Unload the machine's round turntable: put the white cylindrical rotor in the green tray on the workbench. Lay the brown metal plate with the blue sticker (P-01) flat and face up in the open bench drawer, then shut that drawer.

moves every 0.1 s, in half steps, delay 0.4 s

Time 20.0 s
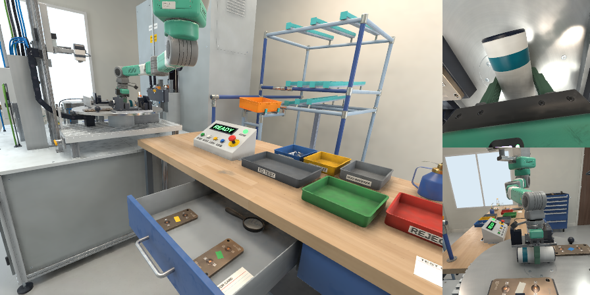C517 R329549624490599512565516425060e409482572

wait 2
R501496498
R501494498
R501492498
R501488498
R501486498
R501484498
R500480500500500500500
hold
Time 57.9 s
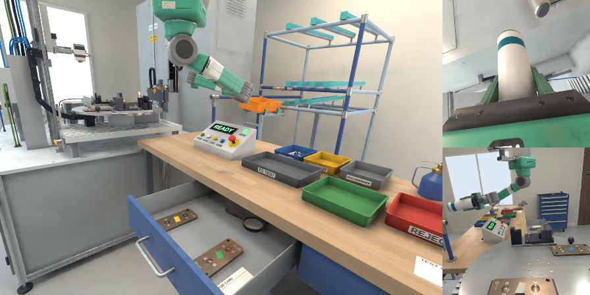C517 R456499640502507600488599493060e525510533

Re500410523
R502486505
hold
hold
hold
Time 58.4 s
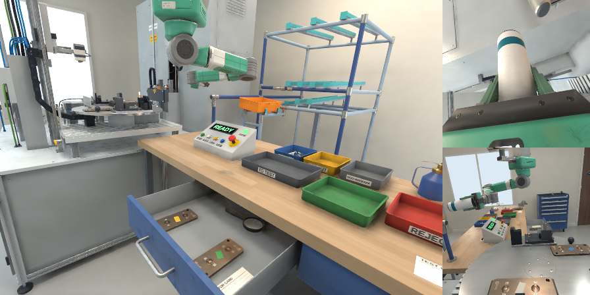C517 R456499640502507600488599493060e530482540

hold
R508488503506502496500
R514488503506504496500
R529488502506506496500
R544486503506508496500
R559486501506512496500
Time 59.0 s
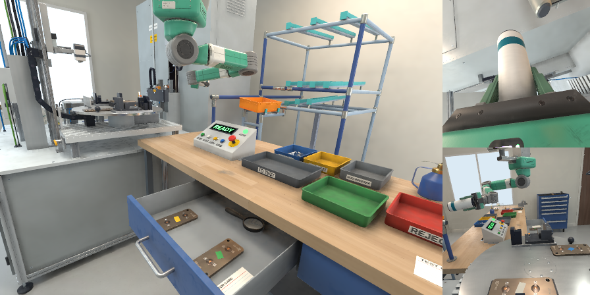C517 R456498640502507600489599493060e530476542

R573486497506516496500e520492465
R588486494506518496500e522484457
R603486491506522496500
R617486488506524496500
R622488481506526496500e526488435
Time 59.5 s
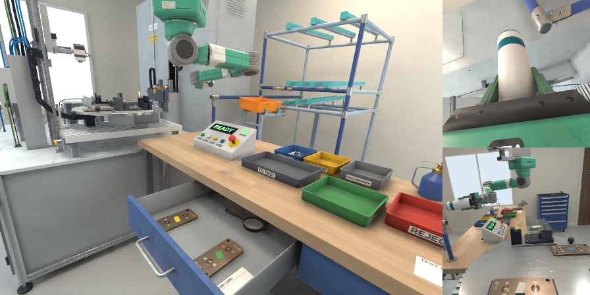C517 R468499639511507599488599495060e533476536

R623488473506526496500e522486434
R621488468506526496500
R620486463506526496500
R622486460504526495500
R621486455504526495500e514478428
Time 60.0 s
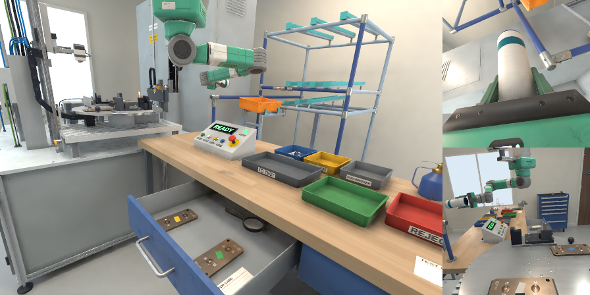C517 R496499634530506595487599498060e540473521

R616488451504526495500e509480435
R614488446504526495500e505486436
R611488441504526495500e503496433
R609486436503526492500
R606488433502526494500
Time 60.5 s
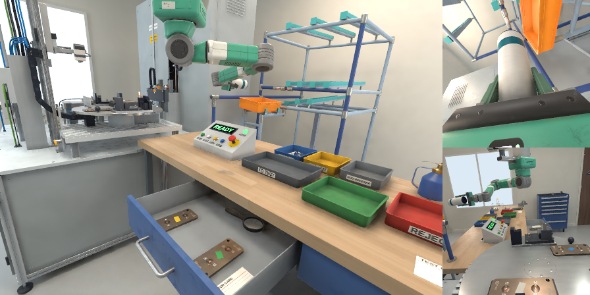C517 R523499624549506587486599501060e543472507

R602488427502526494500
R601486422502526494500e493478433
R599488417503526492500e491476433
R597490412503526492500e488480429
R592494408502526494500
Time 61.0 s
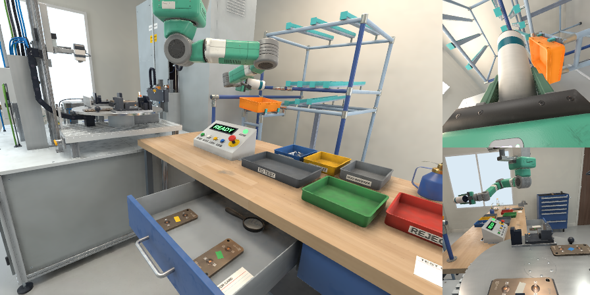C517 R549499608567506574486599504060e543471489

R586494406500526494500
R584494405500524494500
R580494406500524494500
R575496402500524494500
R572498397500526494500
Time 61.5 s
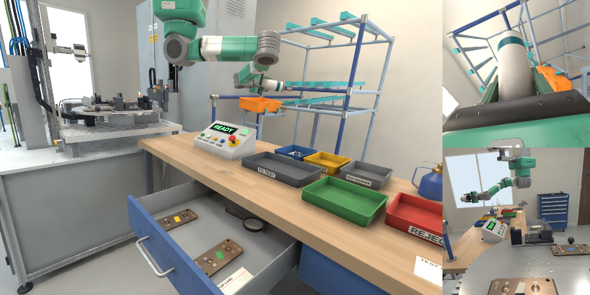C517 R575500583583506556487599508060e539468469

R567500393500524494500e473486445
R564500391500524494500e473480447
R558500389498524493500
R554504388498524495500
R548506388498524495500
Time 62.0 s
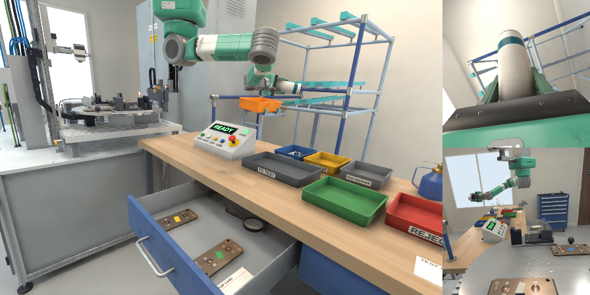C517 R591502560592506539489599510060e534469457

R545506384498524493500
R542506381498524493500
R538506380498524495500e466498460
R536506379498524495500
R533504376498524495500
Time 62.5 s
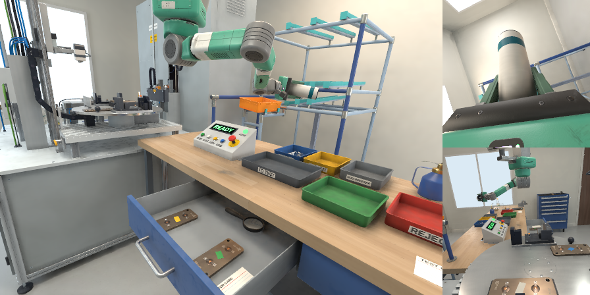C517 R604506532598507520490599512060e527468444

R529508376498524495500
R522508378498524495500e467498469
R518510383496522494500e471496474
R515510384497522497500e467500473
R511516378497522497500
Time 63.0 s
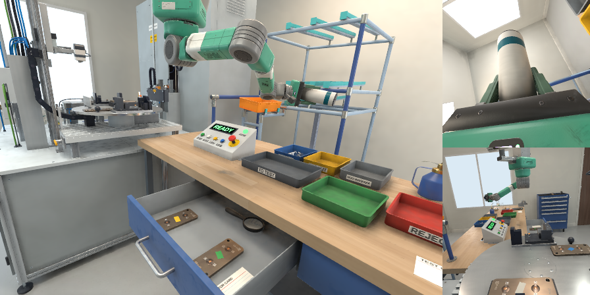C517 R612511501600507500493599515060e517470433

R505516376497522497500
R503520375497522497500
R503522377497522497500
R501526381497520497500e474510484
R496528383499520497500
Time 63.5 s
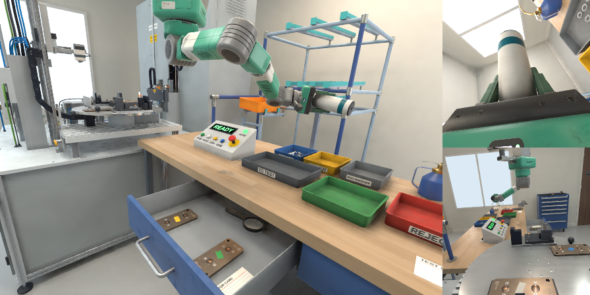C517 R615517472598508481495598517060e509472425

R492530384498520499500
R487532384498522499500
R485532390496520499500e480518490
R485530396496518499500
R486524412496514499500
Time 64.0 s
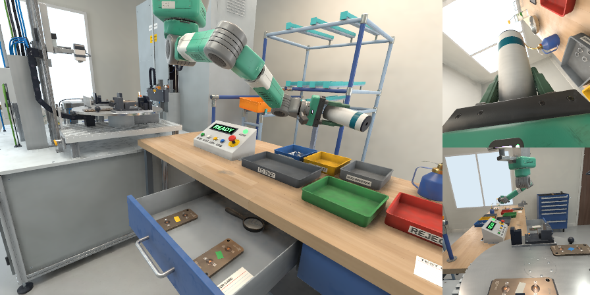C517 R614527442593510465497598520060e500476419

R484518422497514497500
R487514438497512497500
R490508452496510499500
R497496469
R501492481
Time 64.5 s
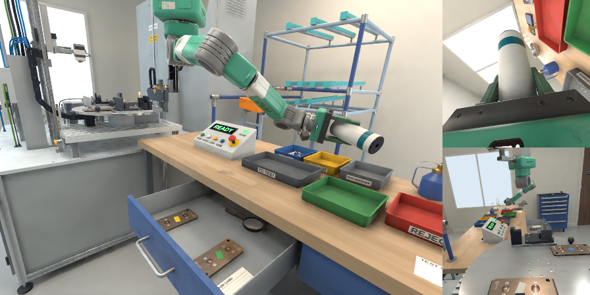C517 R609538416586513451498597523060e493481416

R503488491
hold
R503486497491502497500
R505486498488502498500
hold
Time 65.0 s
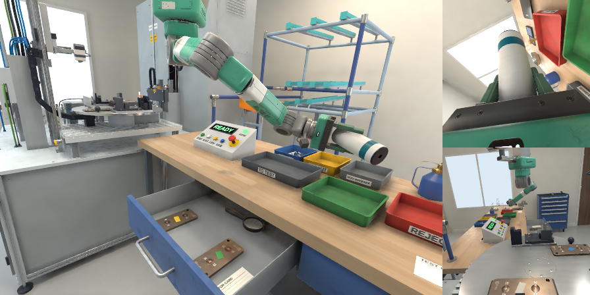C517 R607542408584514447499597524060e490484415

hold
hold
R503486497492500497500
hold
R503490497
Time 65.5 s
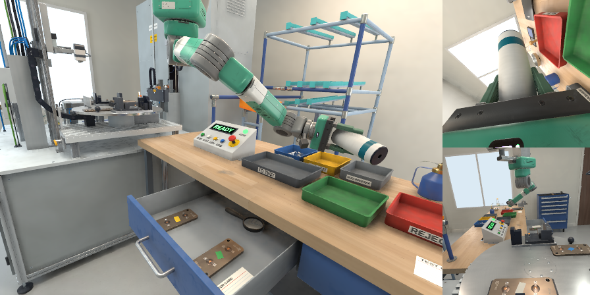C517 R607542408583513446498598521060e491485415

R505496498494498498500
R505506498497500501500e506498502
R504516500503500503500e507504505
R504522500505500504500e505506504
R504528500507500505500e505510504
R505532498507500505500e507512505
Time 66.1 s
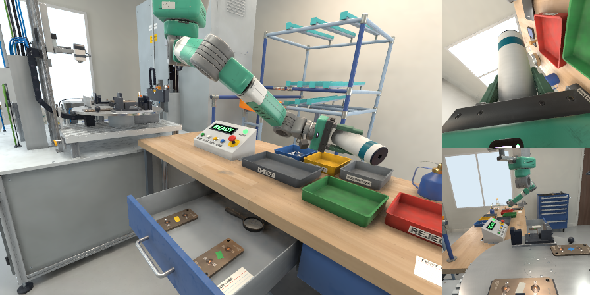C517 R607543408583513447498598521060e491485416

R507530498508500503500
R504530500508500503500
R502532501507500505500
R501532503507498505500
R503530503507498505500
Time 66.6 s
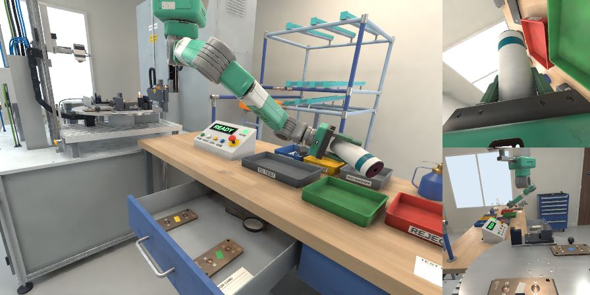C517 R607552408582523448492595530060e492487416

R503528503507500505500
R502528505507500505500
R503526503505500504500
R503522503505500504500
R503512499502500501500
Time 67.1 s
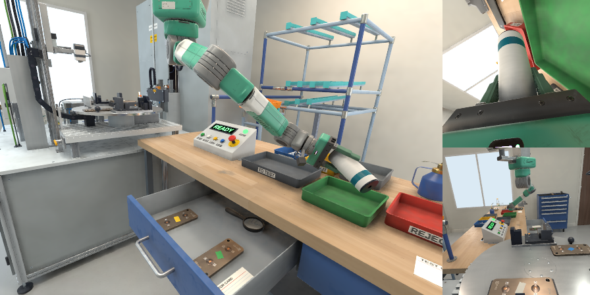C517 R607564409581533452487590540060e493492418

R503502497498498499500
R501496496496500499500
R501494496e504488500
R503496497e504494501
R505496498e500498500
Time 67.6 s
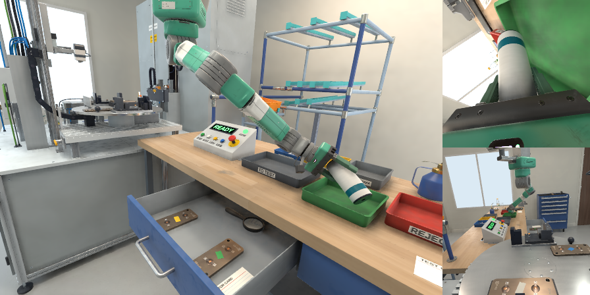C517 R607573410579542456482586549060e494495419

R503494497e494502500
R503492497e496498499
R504492495e494498500
R503494497e496500499
R503492499e496498499
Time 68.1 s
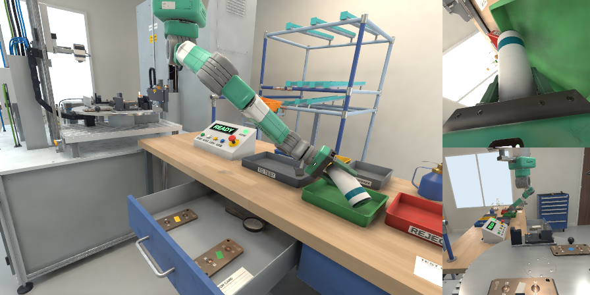C517 R607576410579543456481585549060e495496420

R503492499e496498499
R505490498e496500500
R506492496e496500500
Re494498498
hold
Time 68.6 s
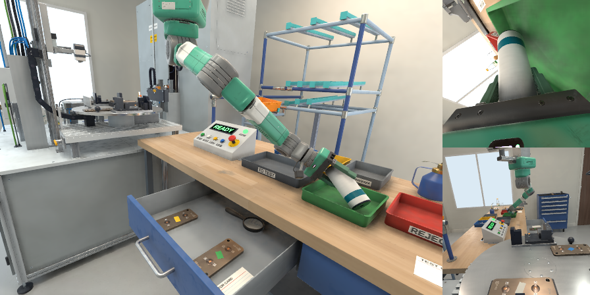C517 R607578410579543456481585549060e495497421

hold
R503488497
R503490497
R503492497
hold
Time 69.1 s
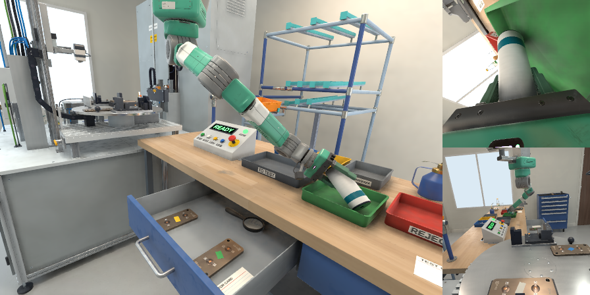C517 R607578410579542456481585549060e495498421

R503492497
hold
hold
R503492497497498501500
R503492497497496503500
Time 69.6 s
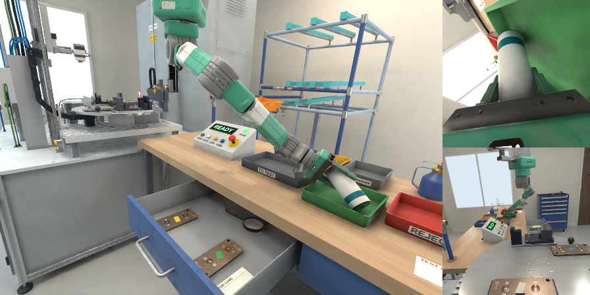C517 R607579410579542456482586548060e495498421

R503492497495492507500
R503492499495490509500
R503492499494488511500
R503492499493488512500
R502492501493488512500
R502492501493488514500
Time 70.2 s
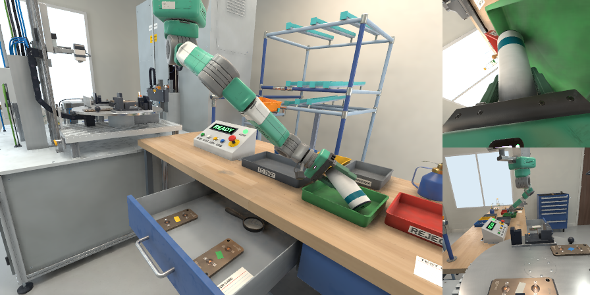C517 R607579410579544458477586546060e496497421

R502492501493486514500
R502492501493486514500
R502490501493486512500
R501490503493486512500
R499490502493486512500
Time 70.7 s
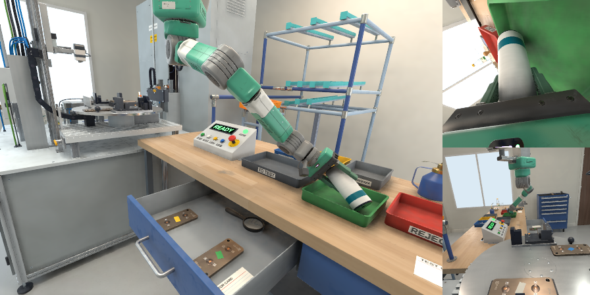C517 R608579411578552464462584539060e498491421

R501490503491488514500
R499490502491486514500
R502490501491486512500e508470503
R500488500491486512500e508472503
R502488501491488512500e507470505
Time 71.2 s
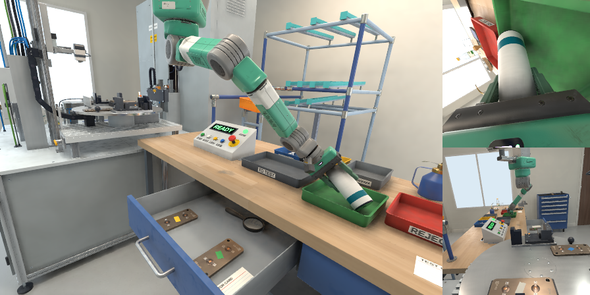C517 R608579411575559471448580529060e502483421

R502488501491488512500e509472505
R503490499490486511500
R501490498491484512500e509478505
R503490499491486512500e508476507
R503488499491486512500e512476509
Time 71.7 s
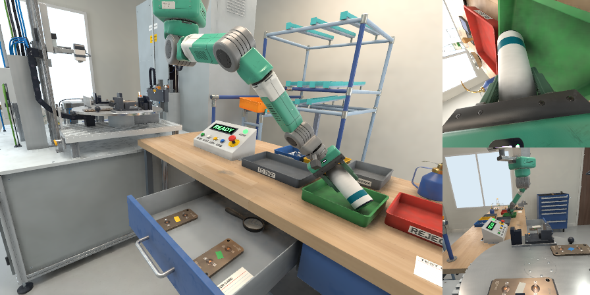C517 R608580412570567476435574518060e507477424

R502488501490486511500e512476509
R502488501490486511500e507482505
R502488501490486509500e500488500
R503488499490486509500e503486503
R503486499490486511500e505486504
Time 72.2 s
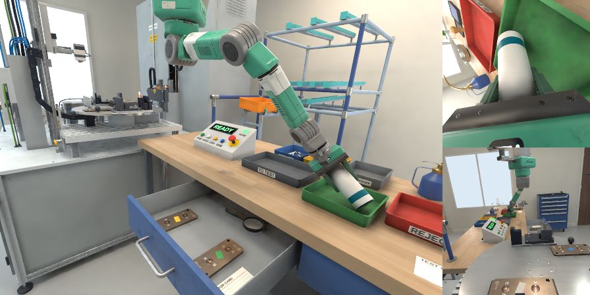C517 R608580412564574480425566504060e511472427

R503488499490486511500e503488503
R501488496488484510500e496492499
R494492483483486513500
R484500473482488515500
R492496497493488514500e495500496
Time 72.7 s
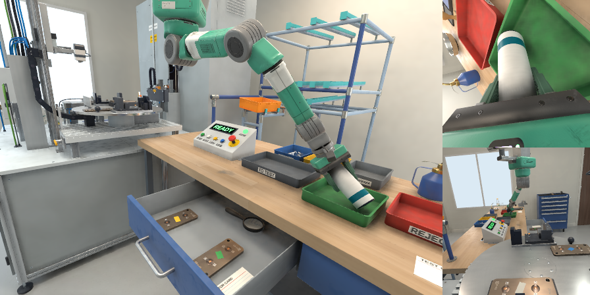C517 R609580415558580484419558490059e516469431

R501498509493486514500e491510490
R499496508493486512500
R499496508494486511500
R500496506493486512500
R498494506493486512500
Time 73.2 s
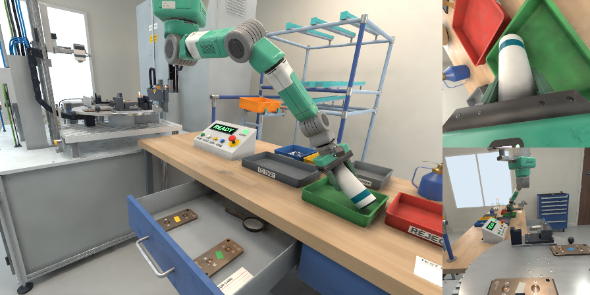C517 R608580412552583480415547475060e515470430

R497494503493486512500
R497494503493486512500
R499494504493486514500
R499494504493486514500
R497494503493486512500
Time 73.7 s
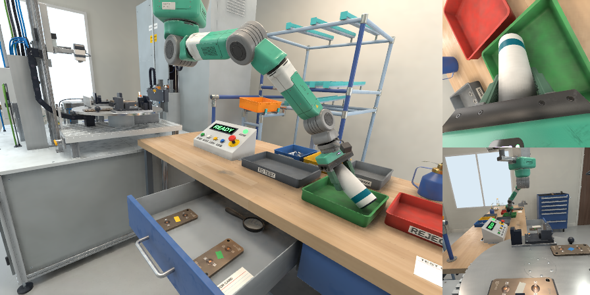C517 R608580412546586479415536461060e516471431

R495492502491488512500
R496492500491488512500
R497492501491488514500
R498492499491488514500
R498492499491488514500e462560469
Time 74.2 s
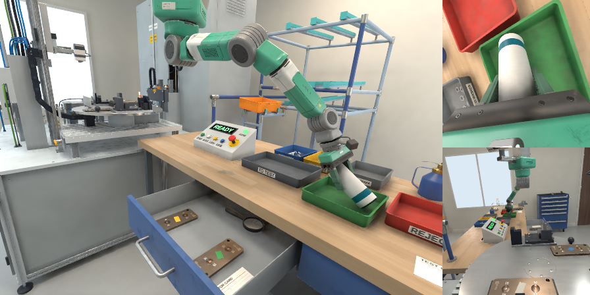C517 R608581413540589477418524448060e517472433

R496492499489486513500e459564466
R496492494492486510500e477538481
R502492494492488510500e507502505
R504492495490492509500e512498509
R502492494492494505500e511496506
